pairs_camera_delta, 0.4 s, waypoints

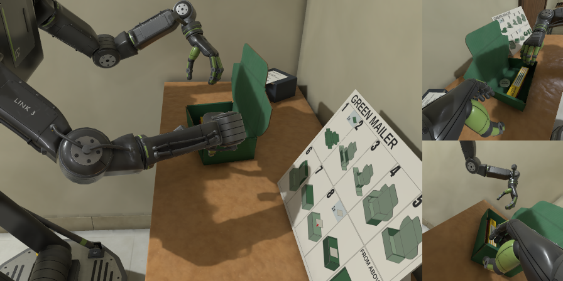R -3 9 1044, -7 59 80, -12 -80 59, 39, tips 15 20 124, 21 74 126, 4 74 125, -12 74 122, -28 75 109. L -34 -201 1262, -19 96 20, -89 -25 37, 62, tips 15 -8 125, 21 -85 126, 4 -86 125, -12 -86 121, -28 -89 109. Base. Camera 1422, 2 -85 -52

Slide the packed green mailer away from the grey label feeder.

R: position x=+0 y=+0 z=+0 grip=-12 thumb thumb_x=+0 thumb_y=+5 thumb_z=+0 index index_x=+0 index_y=-7 index_z=+0 middle middle_x=+0 middle_y=-7 middle_z=+0 ring ring_x=+0 ring_y=-7 ring_z=+0 little little_x=+1 little_y=-8 little_z=+0 | L: position x=+0 y=+0 z=+0 grip=-1 thumb thumb_x=+0 thumb_y=+0 thumb_z=+0 index index_x=+0 index_y=-1 index_z=+0 middle middle_x=+0 middle_y=+0 middle_z=+0 | base forward=+0 left=+0 turn_left=+0.0
